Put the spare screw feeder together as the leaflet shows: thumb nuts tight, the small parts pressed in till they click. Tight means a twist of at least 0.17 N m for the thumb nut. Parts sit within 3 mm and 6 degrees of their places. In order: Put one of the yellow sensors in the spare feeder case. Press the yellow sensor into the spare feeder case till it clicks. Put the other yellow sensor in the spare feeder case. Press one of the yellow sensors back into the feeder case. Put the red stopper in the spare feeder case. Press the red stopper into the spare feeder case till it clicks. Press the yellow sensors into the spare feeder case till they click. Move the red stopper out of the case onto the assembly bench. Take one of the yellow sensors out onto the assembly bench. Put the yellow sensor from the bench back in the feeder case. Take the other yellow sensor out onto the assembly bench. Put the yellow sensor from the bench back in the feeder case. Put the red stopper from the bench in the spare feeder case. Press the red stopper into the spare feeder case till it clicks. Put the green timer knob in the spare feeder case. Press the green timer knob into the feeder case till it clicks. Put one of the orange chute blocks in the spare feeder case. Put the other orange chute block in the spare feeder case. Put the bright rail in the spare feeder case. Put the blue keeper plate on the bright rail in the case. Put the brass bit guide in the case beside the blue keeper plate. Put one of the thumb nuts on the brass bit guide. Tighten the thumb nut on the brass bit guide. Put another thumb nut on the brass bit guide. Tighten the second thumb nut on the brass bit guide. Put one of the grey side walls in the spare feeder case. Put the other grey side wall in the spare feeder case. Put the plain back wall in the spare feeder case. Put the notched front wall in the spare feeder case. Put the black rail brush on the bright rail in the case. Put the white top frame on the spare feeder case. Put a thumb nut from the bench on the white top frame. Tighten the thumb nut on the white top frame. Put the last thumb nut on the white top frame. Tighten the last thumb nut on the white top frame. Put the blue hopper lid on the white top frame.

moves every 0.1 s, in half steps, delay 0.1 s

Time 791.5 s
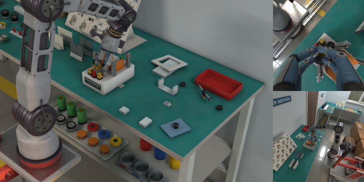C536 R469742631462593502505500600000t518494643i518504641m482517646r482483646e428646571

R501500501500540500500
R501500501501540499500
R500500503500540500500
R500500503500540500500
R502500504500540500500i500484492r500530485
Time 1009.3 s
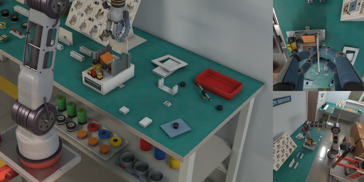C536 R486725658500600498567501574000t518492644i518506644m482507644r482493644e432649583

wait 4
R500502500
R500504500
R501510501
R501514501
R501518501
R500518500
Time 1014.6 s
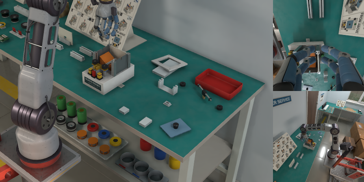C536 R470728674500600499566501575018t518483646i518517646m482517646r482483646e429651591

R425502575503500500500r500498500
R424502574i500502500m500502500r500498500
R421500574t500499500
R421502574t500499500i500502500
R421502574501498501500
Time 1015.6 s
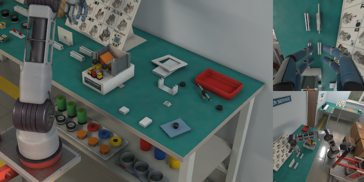C536 R432732711500600500566500576024t518480647i518520646m482520647r482480647e421663618

R426532568
R434540562
R452554545
R469562529
R487554512
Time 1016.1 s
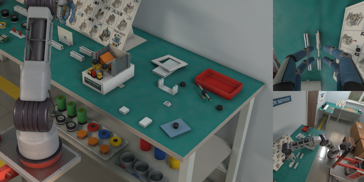C536 R418743725500600500566500576024t518480647i518520646m482520647r482480647e415673631

R497536503
R501516499
R501506499
hold
hold
hold
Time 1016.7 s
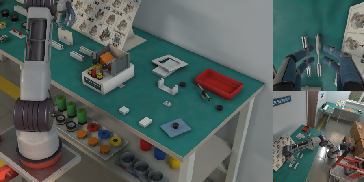C536 R418748725500600500566500576024t518480647i518520646m482520647r482480647e415674631

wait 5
R500504500i500499500
R500508500t500502500m500498500r500502500
R500516500t500503499i500497499m500497499r500503499
R500522500t500508498i500490497m500490497r500510497
R500526500t500502500i500498500m500498500r500502500
R500524500t500504499i500495499m500494499r500506499
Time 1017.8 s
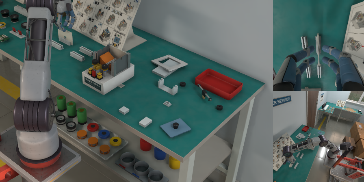C536 R418751725500600500566500576013t518486646i518514645m482514645r482486645e415674632

R499520501t500498501i500503502m500503502r500497502
R499514501i500502501m500502501r500498501
Ri500502501
hold
hold
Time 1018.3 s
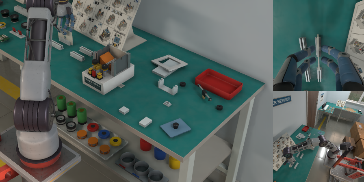C536 R418755725500600500566500576016t518484646i518516646m482516646r482484646e415675632

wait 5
Rt500503500i500498500m500497500r500503500
Rt500502499i500497499m500497499r500503499
Rt500509496i500487495m500487495r500513495
Rt500502500i500499500m500499500r500501500
Rt500502500i500497499m500496499r500504499
Rt500508497i500488495m500487494r500513494
Rt500517491i500476487m500475486r500525486
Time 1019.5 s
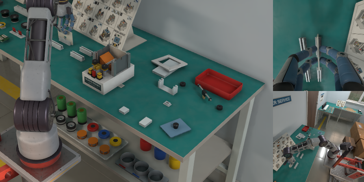C536 R418755725500600500566500576004t518490645i518510645m482509645r482491645e415675632

Rt500514494i500481491m500480490r500520490
Rt500516492i500478488m500476487r500524487
Rt500516491i500477487m500476486r500525486
Rt500516491m500475486
hold
hold
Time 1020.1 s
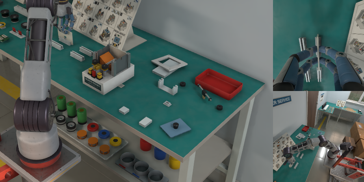C536 R418755725500600500566500576000t518492644i518507644m482507644r482493644e415675632

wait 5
R500490500
R500478500
R500456500
R503440497
R508422491
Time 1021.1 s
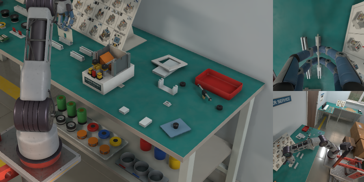C536 R418747725500600500566500576000t518492644i518507644m482507644r482493644e415674631

R513418482
R518422471
R524436457
R533452441
R543464431
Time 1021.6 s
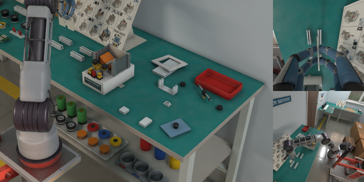C536 R423730716500600500565500576000t518492644i518507644m482507644r482493644e417666622

R545470425
R544472424
R545472422
R545472422
R545472422497502500500
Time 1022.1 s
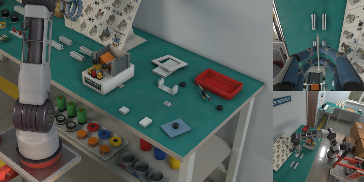C536 R434723697500600501566500576000t518492644i518506644m482507644r482493644e420655603

R544474424
R544474424
R545474425
R548476425
R551482425
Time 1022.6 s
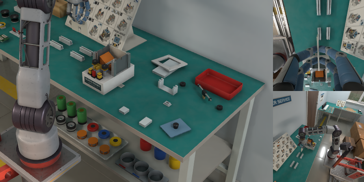C536 R445717678500600500566500575000t518492644i518506644m482507644r482493644e421649587

R551486422
R551490422
R551492425
R552492426
R552494426
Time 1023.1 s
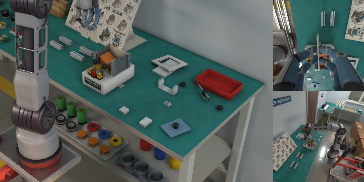C536 R457714659499600500566501575000t518492644i518506644m482507644r482493644e420646572

R554496425
R557502430
R556510437
R545526455
R531536471
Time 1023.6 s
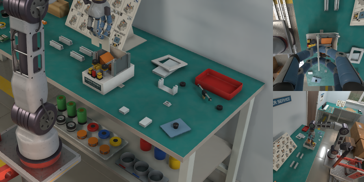C536 R470716642499600500566500575000t518492644i518506644m482507644r482493644e418645564

R515536489
R505526497
R500514500
hold
hold
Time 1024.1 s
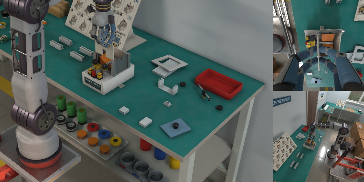C536 R472722641500600499566501575000t518493644i518506644m482507644r482493644e418645565

hold
hold
R500500500
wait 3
R500502500499500501500
R499504501
R499506501499500501500
R500506500
R500508500
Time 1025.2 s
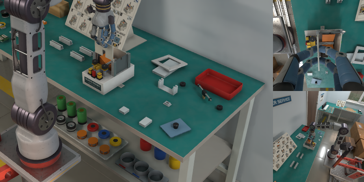C536 R472723641499600499566502575000t518493644i518506644m482507644r482493644e419645566

R500506500
R499506499
R499506499
hold
R500502500
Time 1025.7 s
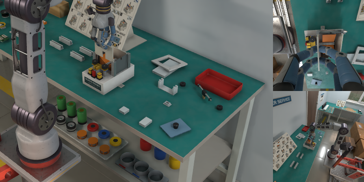C536 R472725641499600499566502575000t518492644i518506644m482507644r482493644e419645566

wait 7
R500500500
R501504501
R500510500
R500514500
R499516499
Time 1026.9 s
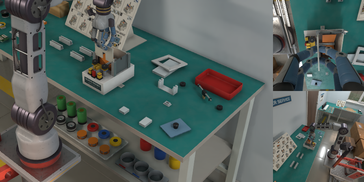C536 R472726641499600499566502575000t518492644i518506644m482507644r482493644e419645566

R500518500
R500520500m500475485r500525485
R500522500
R499522501
R499520501
